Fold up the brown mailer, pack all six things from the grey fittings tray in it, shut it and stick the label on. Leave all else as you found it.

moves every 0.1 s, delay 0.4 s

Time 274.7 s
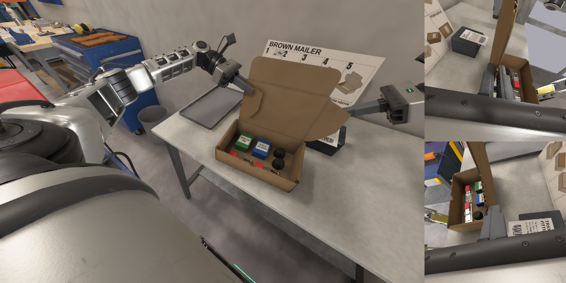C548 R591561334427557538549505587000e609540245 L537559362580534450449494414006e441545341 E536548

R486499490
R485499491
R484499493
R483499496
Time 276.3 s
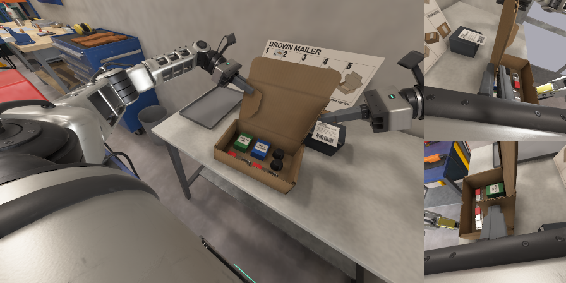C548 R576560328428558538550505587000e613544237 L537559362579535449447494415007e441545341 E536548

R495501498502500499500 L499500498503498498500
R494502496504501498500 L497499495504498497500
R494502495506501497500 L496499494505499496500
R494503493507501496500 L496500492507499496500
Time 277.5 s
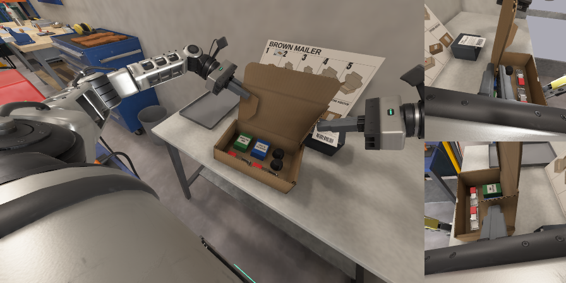C548 R571563322437556553552480583000e618549223 L532559355583534456448520417007e428546336 E536548

R493513490513500492500 L493508488513500492500
R493513491513499492500 L494509489513499492500
R493512492512499492500e500504483 L494510489513499492500
R494512493512500493500 L495511491512499492500
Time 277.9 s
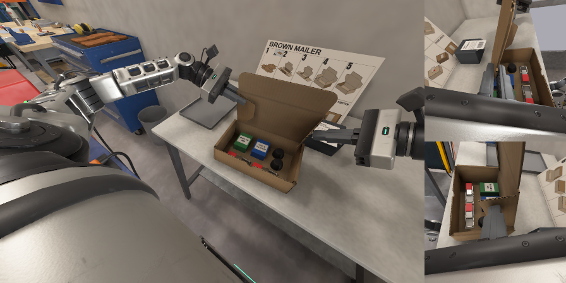C548 R568567317443553563548459577000e619551214 L529561349587532462451541423007e420545332 E536548

R495512493512500493500 L495511492512499492500
R495512494511499493500 L496512493511499492500
R495511495510499494500 L496511494510500493500
R495511496510499494500 L497511495509500494500
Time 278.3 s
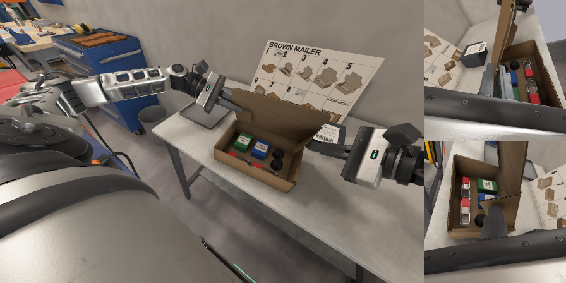C548 R565572313449546573542440568000e619554206 L526565344590528468457560432007e413544327 E536548

R496510497509499495500 L498510496509499494500
R497509498507500496500 L498509497508499495500
R498507499506500496500 L499508498506499495500e496506495
R498506500505500496500 L500507499505499496500
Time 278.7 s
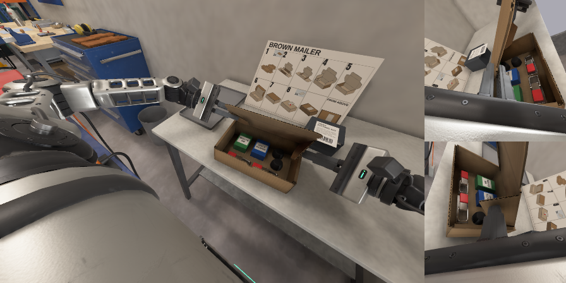C548 R564577311453539579536426558000e617557201 L523569340593524471463573443007e409543324 E536548

R498504500504500497500 L500506500504499497500
R499502500 L501504501
R499501501501499500500
R500500501 L502502502500499499500
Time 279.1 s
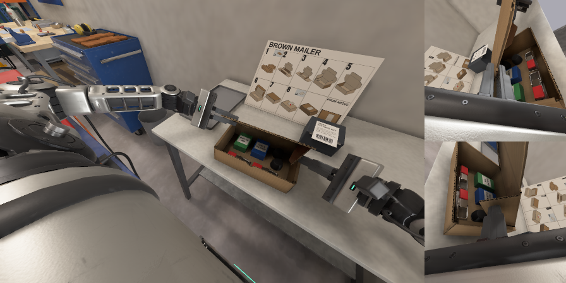C548 R563580310455534582531419550000e616560198 L522571338594521474468580450007e407544322 E536548

hold
hold
R502498497
R504497493
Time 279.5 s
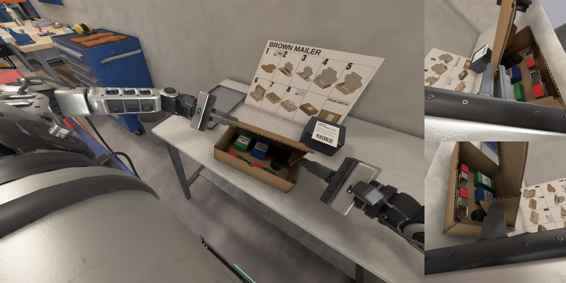C548 R563580309455533583530418549000e616560198 L522572338594521474469582452007e407544322 E536548

R506495489
R507493488
R508490488499500499500
R509488490497500498500
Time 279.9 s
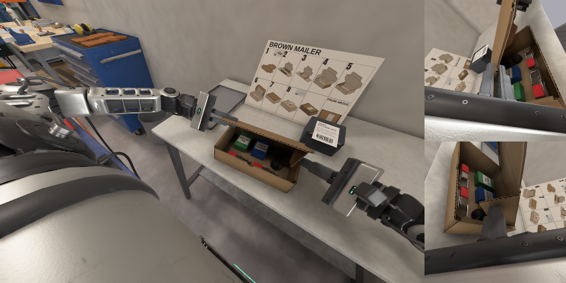C548 R564580308455533583530418549000e617559196 L522572338594521474469582452007e407544322 E536548

R508485491495501497500
R507481492492501496500
R505479493490500495500
R503478494490500494500
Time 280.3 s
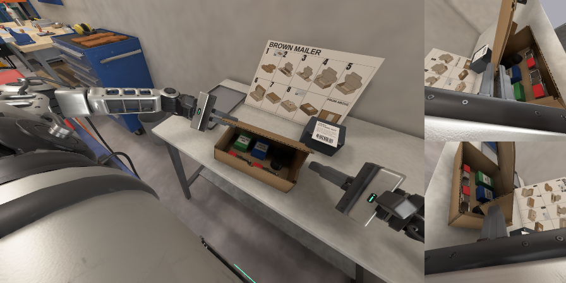C548 R567576303455535582529419550000e618553190 L522572338594521474469582452007e407544322 E536548

R498478495490500494500e506484513
R491478497491500495500
R484475500491501495500
R478474503491501495500
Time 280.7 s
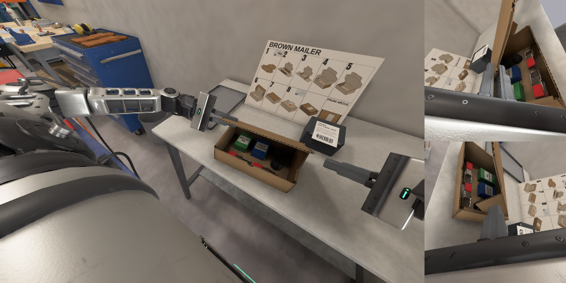C548 R569567299459548577524424560000e620547191 L522572338594521474469582452007e407544322 E536548

R474478508491501495500
R472484512491500495500
R470492519492500495500
R468498525492500495500
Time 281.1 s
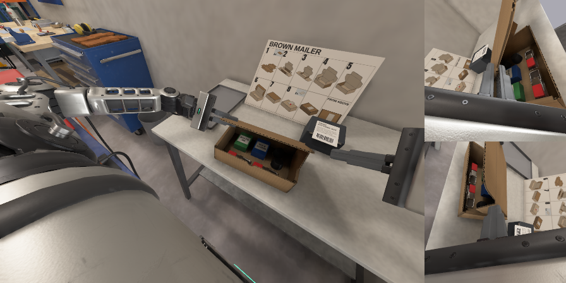C548 R562556299464561570519431570000e622541203 L522572338594521474469582452006e407544322 E536548

R464502529492501496500
R462503529492501496500
R465504525494500496500
R472505520496500497500
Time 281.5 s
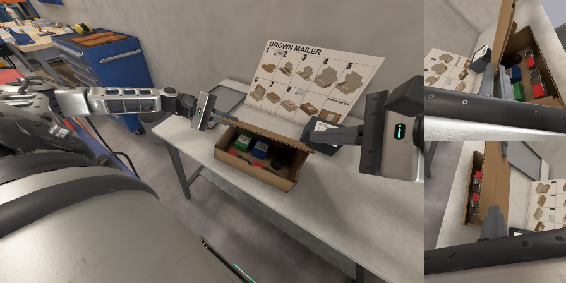C548 R550552306469572562514439578000e619535228 L522572338594521474469582452006e407544322 E536548

R483507510498500499500
R492509500499500500500
R496510495
R496509494
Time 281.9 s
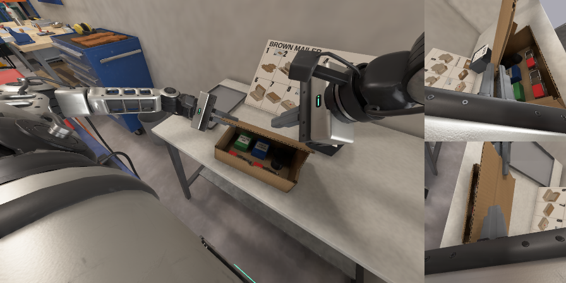C548 R535553317474580555512446584000e608530249 L522572338594521474469582452006e407544322 E536548

hold
R500502499
hold
hold
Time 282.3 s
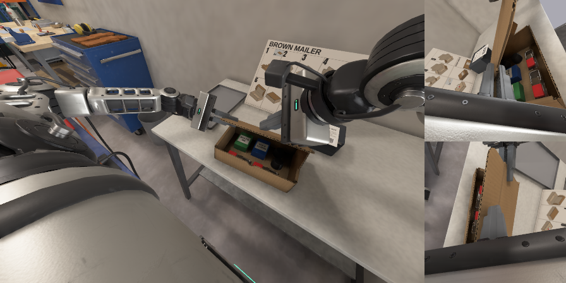C548 R532557316474580554512447584000e606532250 L522572338594521474469582452006e407544322 E536548

hold
hold
R501501501
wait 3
R499503499
R498505497
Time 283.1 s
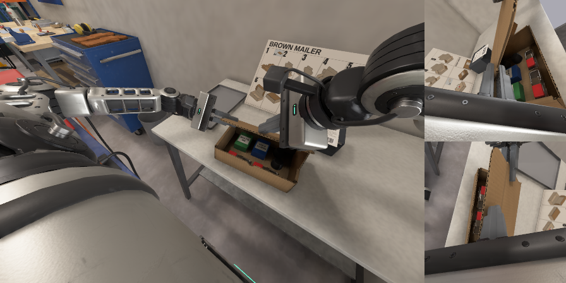C548 R532558316474580554512447584000e607532250 L522572338594521474469582452006e407544322 E536548

R497506496
R497506495
R496506495 L501500503
R495507494
R494509494
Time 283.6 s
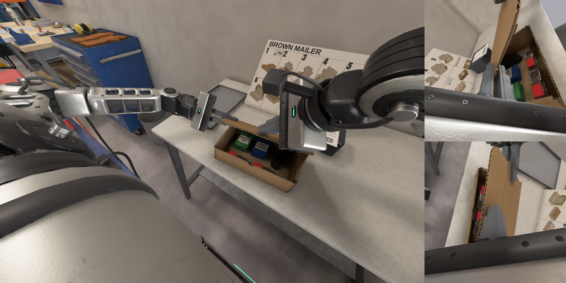C548 R532559315474580554512447584000e607533250 L522572338594521474469582452006e407544322 E536548

R494511494e500502500
R494513495
R495515495
R496517496
